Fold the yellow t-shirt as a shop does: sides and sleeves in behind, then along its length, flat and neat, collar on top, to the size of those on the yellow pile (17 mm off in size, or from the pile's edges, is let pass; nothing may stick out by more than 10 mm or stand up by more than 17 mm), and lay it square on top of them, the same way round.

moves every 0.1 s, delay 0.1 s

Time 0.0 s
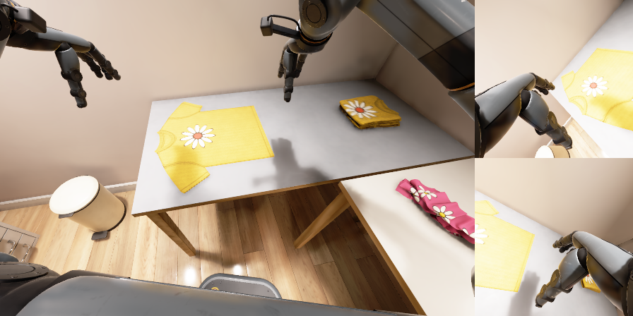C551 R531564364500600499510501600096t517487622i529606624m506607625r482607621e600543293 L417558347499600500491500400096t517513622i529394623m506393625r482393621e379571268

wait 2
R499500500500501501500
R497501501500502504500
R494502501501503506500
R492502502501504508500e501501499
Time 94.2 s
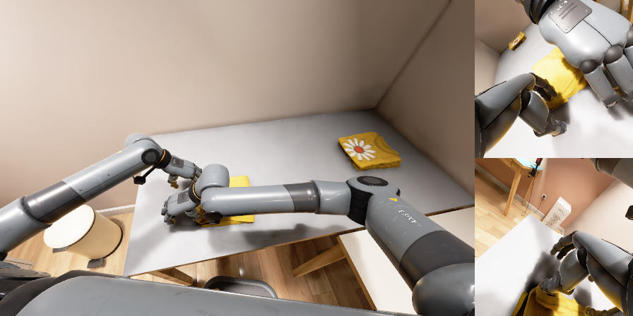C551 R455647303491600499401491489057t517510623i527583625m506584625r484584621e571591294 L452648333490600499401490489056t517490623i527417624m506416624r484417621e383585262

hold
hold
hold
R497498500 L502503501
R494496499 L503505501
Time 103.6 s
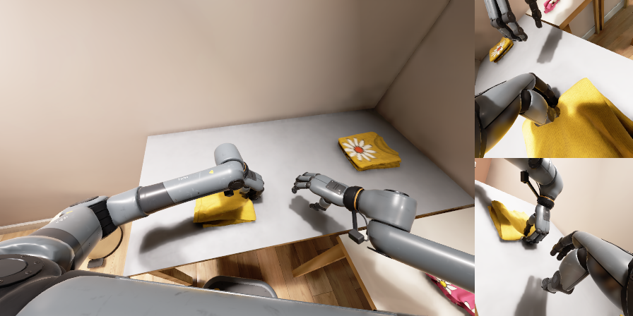C551 R553633316480596522435471570052t517513623i527581625m506581624r484582621e628558225 L509655327481598498402481491001t517459621i525442623m506441624r487444622e416604287

hold
L499499500r500501499
L499497500
L499495499
L499493499
L498491499500500499500
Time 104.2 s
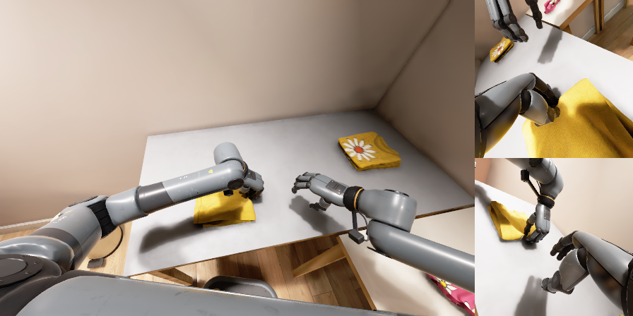C551 R553633316480596522435471570052t517513623i527581625m506581624r484582621e628558225 L509653327481598498402481491001t517459621i525442624m506441624r487445621e415604287

L498490500
L498489500500500498500
L498487500
L497486500500500497500
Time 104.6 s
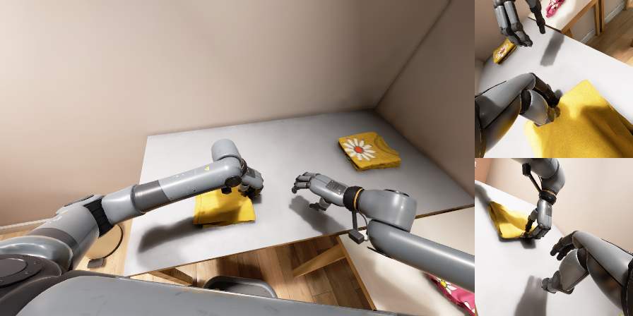C551 R553633316480596522435471570052t517513623i527581625m506581624r484582621e628558225 L508649327483598498402483491001t517459621i525442624m506441624r487445621e414603287

L497484500500500496500
L497483499500500496500
L497483499500500496500
L498489500
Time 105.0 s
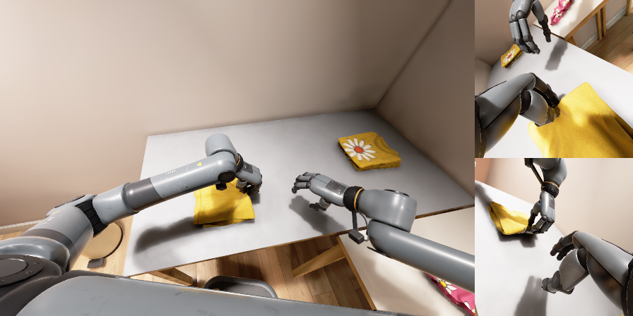C551 R553633316480596522435471570052t517513623i527581625m506581624r484582621e628558225 L507643326488599498401488491001t517459621i524442624m506441624r487445621e411601286

L499496500500500499500
hold
hold
hold
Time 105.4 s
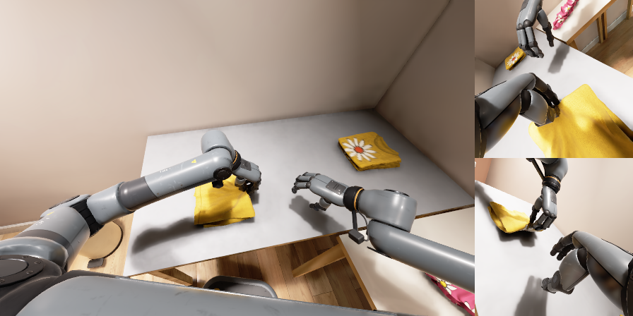C551 R553633316480596522435471570052t517513623i527581625m506581624r484582621e628558225 L506640327490599499401490491000t517459621i524442624m506441624r487445621e410601286

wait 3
L497493500500500499500
L494485499500500498500
L493482499501500498500
L493483499501500498500
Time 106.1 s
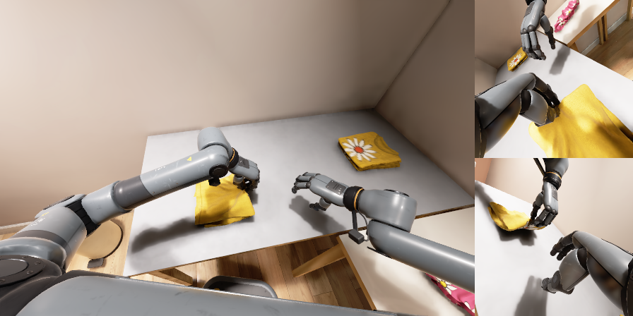C551 R553633316480596522435471570052t517513623i527581625m506581624r484582621e628558225 L505636326492600499401492491000t517459621i524442624m506441624r487445621e408600285

L492483499500500497500
L493483499500500497500
L492483500500500498500
L492483499500500498500
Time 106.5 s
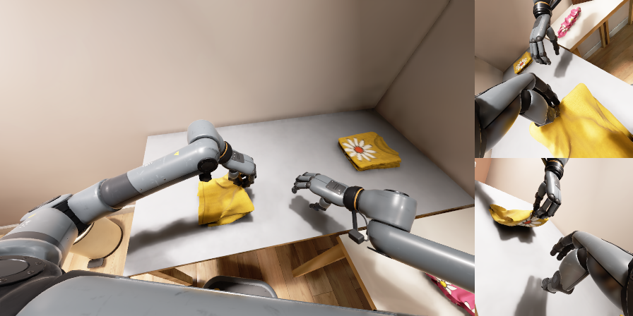C551 R553633316480596522435471570052t517513623i527581625m506581624r484582621e628558225 L502628326496600500401496491000t517459621i524442624m506441624r487445621e404598284

L492483500500500497500
L492483500500500497500
L492483499500500497500
L492483499500501497500
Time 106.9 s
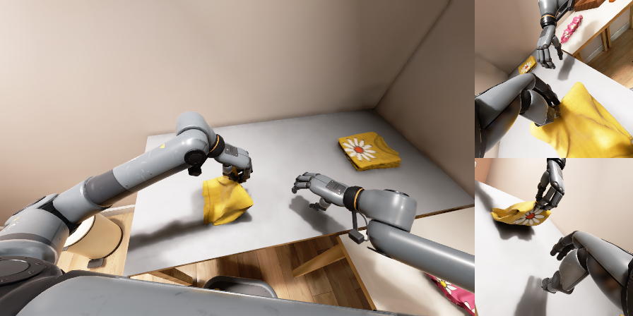C551 R553633316480596522435471570052t517513623i527581625m506581624r484582621e628558225 L498621326500600500400500490000t517459621i524442624m506441624r487445621e401595283

L491483499500501497500
L491483499500500497500e494498494
L491483500500500497500
L491483500500500497500
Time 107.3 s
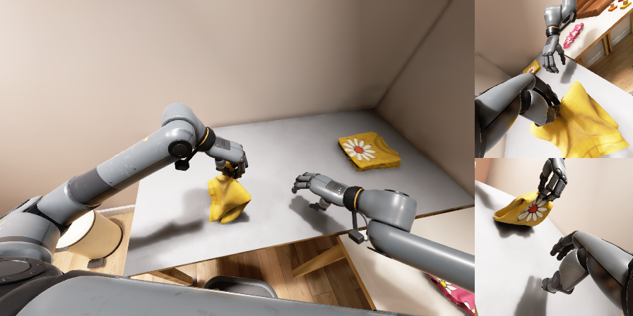C551 R553633316480596522435471570052t517513623i527581625m506581624r484582621e628558225 L495614326505600500401505491000t517459621i524442624m506441624r487445621e397594280

L491483499500500497500
L491483499500500496500t501492497
L491484500500500496500
L491485500500500497500
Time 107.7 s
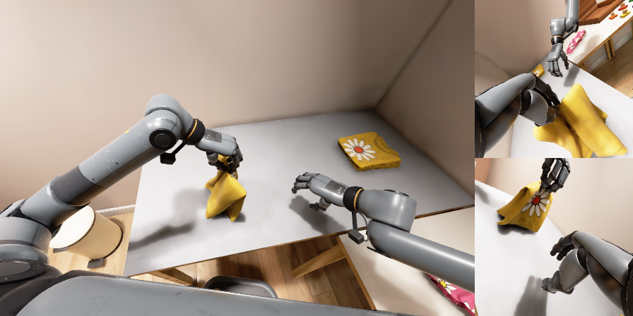C551 R553633316480596522435471570052t517513623i527581625m506581624r484582621e628558225 L491607326510599501401510491000t517459621i524442624m506441624r487445621e394592278

Re501495503 L494491500
Re501491507
Re501490508
hold
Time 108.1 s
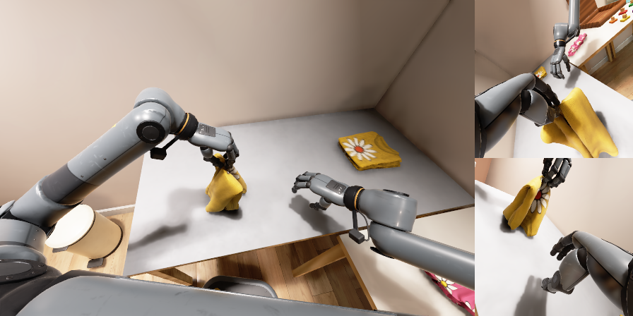C551 R553632316480596522435471570052t517513623i527581625m506581624r484582621e628556226 L489603326512599501401512491000t517459621i524442624m506441624r487445621e393591277

R500500500e501495504
Re501495506
hold
Re500499502
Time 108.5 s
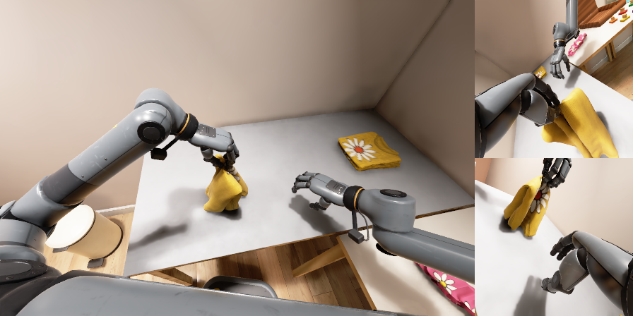C551 R553632316481596522435471570052t517513623i527581625m506581624r484582621e629553229 L489603326512599501401512491000t517459621i524442624m506441624r487445621e393591277

R500499500500500501500
R500499500
hold
Re501500501
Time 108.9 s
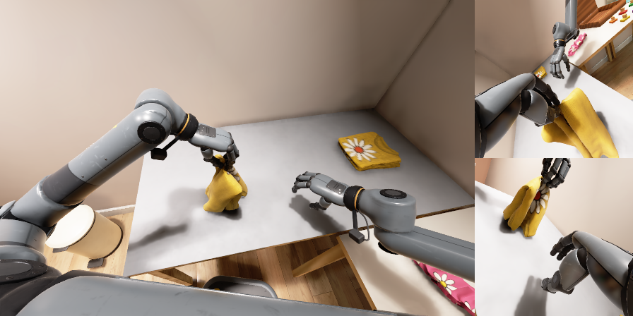C551 R553632316480596521435471570052t517513623i527581625m506581624r484582621e629553229 L489603326512599501401512491000t517459621i524442624m506441624r487445621e393591277

Re501500503
R499500500e499514495 Le500501500
R499500500500500500500e499521490
Re498525486 L499498500
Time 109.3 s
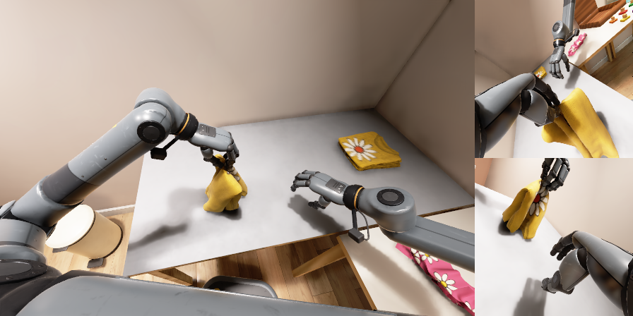C551 R551631316479595523435469569052t517513623i527581625m506581624r484582621e629554229 L489603326512599501401512491000t517459621i524442624m506441624r487445621e393591277

L495493500500500498500
R502501500 L492488500500500497500
R500498500 L490486501501499496500
R499497500 L489486503501497496500
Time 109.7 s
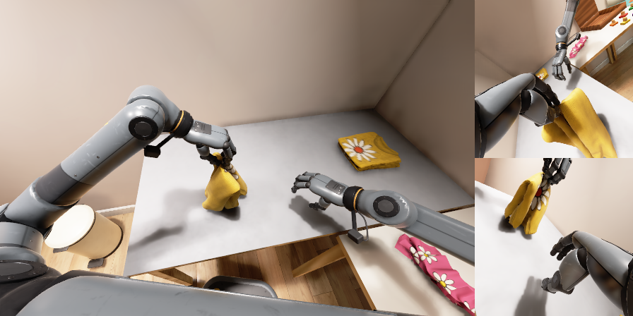C551 R553633316480596522435471570052t517513623i527581625m506581624r484582621e628561226 L487600326515599501402515491000t517458621i524442624m506441624r487445621e392591276

R499497501 L489486504501496497500
R499497501500501500500 L489486505500495497500
R499496501 L489486507500493496500
R498495500499501499500 L489487508501491496500
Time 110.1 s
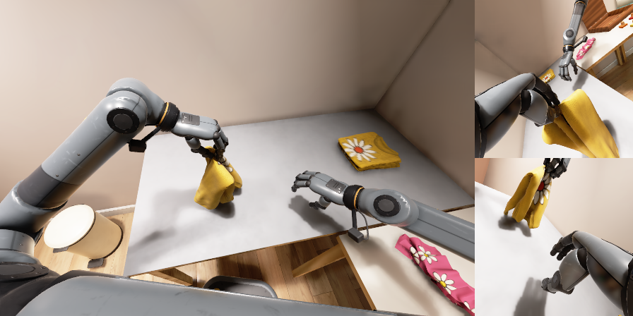C551 R552631316481596522436471571052t517513623i527581625m506581624r484582621e628559227 L482594328520598503403520484000t517458621i524442624m506441624r487445621e389590272

R498495500 L489488509501491497500
R498495501 L488490510500491497500
R498495501 L488491510500491497500
R498494501499501500500 L488493510501491497500
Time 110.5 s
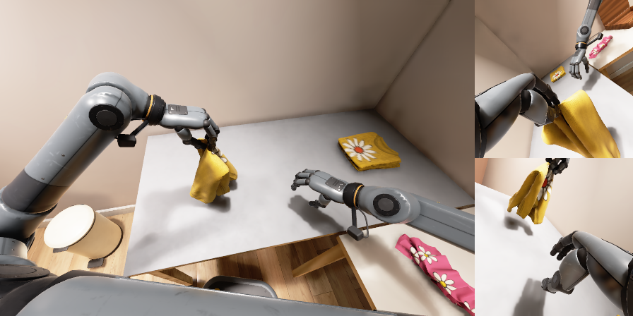C551 R552629317482596521436472572052t517513623i527581625m506581624r484582621e629555229 L477589332525597507408526471000t517458621i524442624m506441624r487445621e388590268

R498493501 L488495511501490498500
R498492502499501499500 L487496512501490498500
R497492502499501499500 L486496514501490498500
R497492502 L485497515501489498500
